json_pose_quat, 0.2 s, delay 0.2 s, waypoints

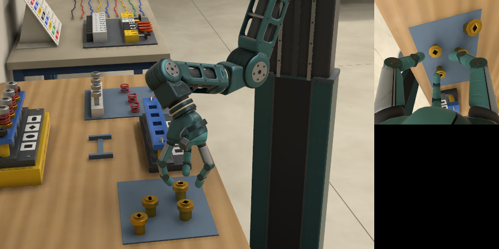R 452 -126 953, 7 -3 -100, -19 -98 2, 58, tips 0 -37 153, 32 19 152, -32 18 153. Base. Camera 1592 364 1627, -84 -36 -40, -38 92 -1
{"arm": {"position": [0.452, -0.126, 0.953], "rotation": [0.012, 0.994, -0.097, 0.037], "gripper": 0.058, "thumb": [0.000, -0.037, 0.153], "index": [0.032, 0.019, 0.152], "middle": [-0.032, 0.018, 0.153]}, "base": [0.000, 0.000, 0.000]}

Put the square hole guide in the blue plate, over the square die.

{"arm": {"position": [0.455, -0.123, 0.922], "rotation": [0.003, 0.996, -0.094, 0.006], "thumb": [0.000, -0.037, 0.152], "index": [0.033, 0.019, 0.152]}}
